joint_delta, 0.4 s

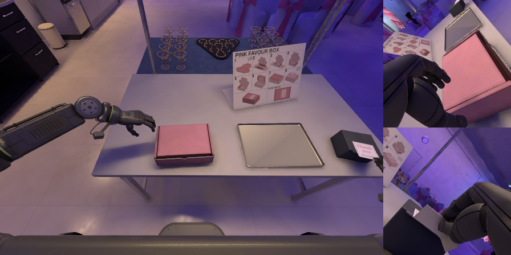R joints 46 85 -119 59 97 64 23, 368 -707 881, 72 -19 -67, 65 -17 74, 0, tips 13 38 102, 18 44 106, 3 45 106, -10 37 101, -23 40 91. L joints 52 64 -65 106 108 -48 -51, 468 182 935, 5 -19 -98, -26 94 -20, 53, tips 12 -7 104, 17 -72 105, 3 -72 106, -10 -73 102, -23 -74 92. Torso joints 753. Base. Head 0 53. Camera 128 -2 1414, 60 0 -80, 0 -100 0

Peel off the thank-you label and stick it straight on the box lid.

R524632542645432465467500t504524486i498479490m501488493r500498499l500500500 L500500500500500500500501t500500501i500500499m499500500r500500500l500500500 B500500500
